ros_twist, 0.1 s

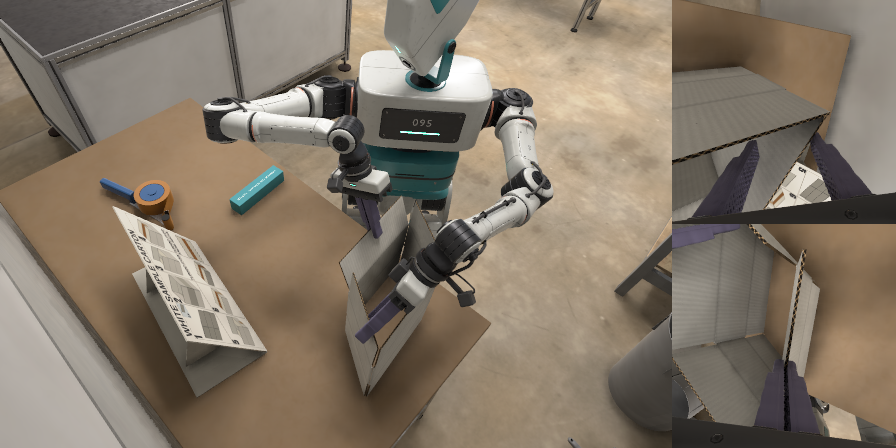R 402 -101 1041, 20 31 -93, -51 -77 -37, 2. L 642 -109 1037, 27 -52 -81, 81 -34 48, 65. Base. Camera 1043 -171 1853, -63 -2 -78, -7 100 3

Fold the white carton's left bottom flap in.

right_twist: {linear: {x: 0.105, y: -0.071, z: -0.009}, angular: {x: -0.02, y: 0.02, z: -0.01}}
right_gripper: {position: 0.000}
left_twist: {linear: {x: -0.047, y: 0.035, z: 0.003}, angular: {x: 0.06, y: 0.06, z: -0.08}}
left_gripper: {position: 0.064}
cmd_vel: {linear: {x: 0.000, y: 0.000}, angular: {z: 0.00}}
